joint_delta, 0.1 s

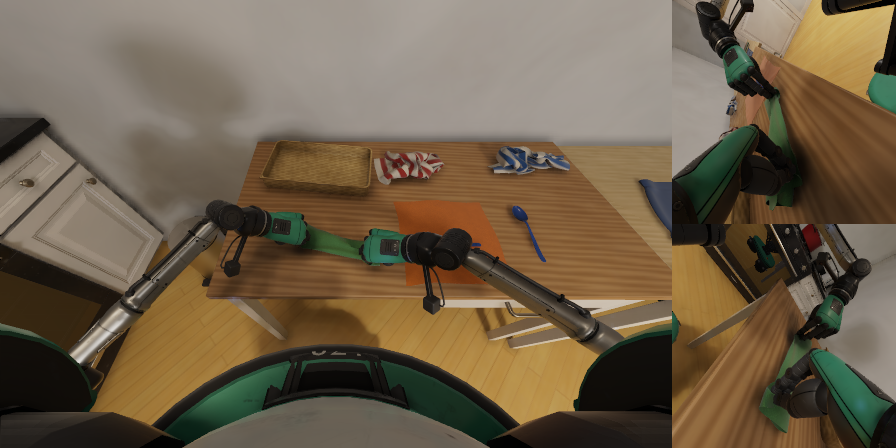R joints 5 51 -37 123 51 -43 -47, 363 -93 851, 39 3 -92, 12 99 9, 0, tips 15 40 125, 25 48 125, 7 49 126, -10 43 56, -22 42 51. L joints 10 37 -27 111 61 -63 -72, 412 104 850, 38 -3 -92, 8 100 -1, 0, tips 14 -41 124, 23 -44 123, 6 -47 126, -10 -43 56, -22 -42 51. Torso joints 330. Base. Head 0 52. Camera 95 0 1376, 58 0 -82, 0 -100 0

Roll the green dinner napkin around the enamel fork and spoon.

R433509511520398590496500t504538480i493484492m496481488r500500500l501500500 L435519509544450593465500t506466481i495512493m497518488r500500500l501501501 B500500500 E500500
